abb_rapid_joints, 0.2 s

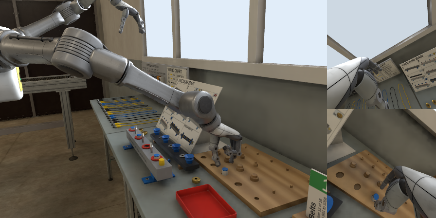R joints 49 80 -80 68 93 -22 14, 638 -718 48, 0 1 -100, 98 -20 0, 21, tips 14 25 134, 16 77 135, 7 47 80, -11 43 71. L joints 111 37 -67 69 -102 90 -124, 674 -30 506, 0 0 -100, -100 0 0, 104, tips 9 10 133, 25 -112 135, 6 -113 135, -11 -113 131. Torso joints 755. Camera 85 -1242 415, 51 82 -24, 84 -54 -5
T_ROB_R: MoveAbsJ [49.3,80.4,-79.6,67.9,93.4,-22.3,13.8], vmax, fine, tool0;
T_ROB_R: g_MoveTo 20.9;
T_ROB_R: Set_thumb [14.3,24.8,134.1];
T_ROB_R: Set_index [16.4,76.9,135.4];
T_ROB_R: Set_middle [7.0,46.8,80.0];
T_ROB_R: Set_ring [-10.6,43.3,71.0];
T_ROB_L: MoveAbsJ [111.4,36.7,-67.2,69.3,-101.6,89.8,-123.8], vmax, fine, tool0;
T_ROB_L: g_MoveTo 103.7;
T_ROB_L: Set_thumb [8.8,9.9,133.1];
T_ROB_L: Set_index [24.9,-112.5,134.8];
T_ROB_L: Set_middle [6.5,-112.6,135.3];
T_ROB_L: Set_ring [-11.4,-113.2,131.3];
Set_torso [754.8];

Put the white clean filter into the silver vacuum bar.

T_ROB_R: MoveAbsJ [49.2,80.6,-79.7,68.2,93.0,-22.2,14.3], vmax, fine, tool0;
T_ROB_R: g_MoveTo 20.4;
T_ROB_R: Set_thumb [14.4,24.9,134.1];
T_ROB_R: Set_index [16.5,76.9,135.4];
T_ROB_R: Set_middle [6.2,46.9,80.1];
T_ROB_R: Set_ring [-10.6,43.3,70.3];
